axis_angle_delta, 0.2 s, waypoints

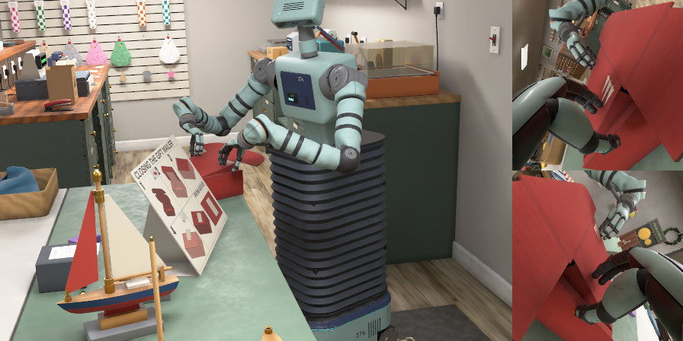R 501 -123 109, 27 25 -93, 5 96 27, 42, tips 13 12 104, 18 67 105, 3 67 105. L 501 109 108, 27 -25 -93, -6 96 -28, 43, tips 13 -12 104, 18 -67 105, 4 -68 105. Base. Camera 1565 1934 664, -52 -81 -26, -83 55 -4

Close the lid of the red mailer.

right position: -0.3 0.1 -0.1; rotation: -0.75 -0.64 0.18 8.7; gripper: 4.2; thumb: 0.0 0.0 0.0; index: 0.1 -0.1 0.1; middle: 0.0 0.0 0.0
left position: -0.3 -0.1 -0.1; rotation: 0.78 -0.61 -0.12 8.6; gripper: 4.3; thumb: 0.0 0.0 0.0; index: 0.0 0.0 0.0; middle: 0.0 0.0 0.0
base: 0.0 0.0 0.0
